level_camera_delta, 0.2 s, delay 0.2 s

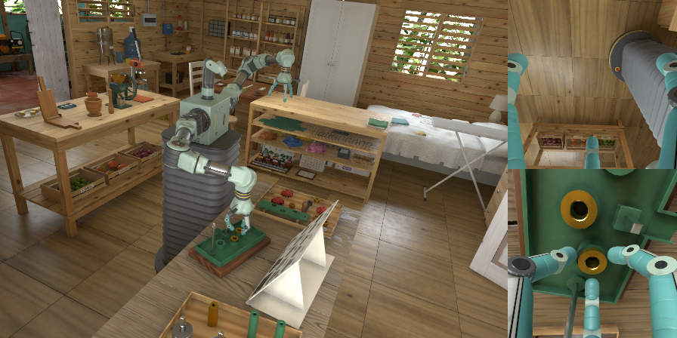R 27 836 1166, 0 100 0, -54 0 84, 41, tips 0 -28 147, 25 14 146, -25 14 146. L 227 496 2110, 0 100 0, 15 0 -99, 142, tips 0 82 147, 71 -41 147, -71 -41 147. Base. Camera 910, 5 43 90, 99 -10 0

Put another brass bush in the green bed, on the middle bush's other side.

R503398502500501500501t500500500i500501501m500500500 L500500500 B500500500
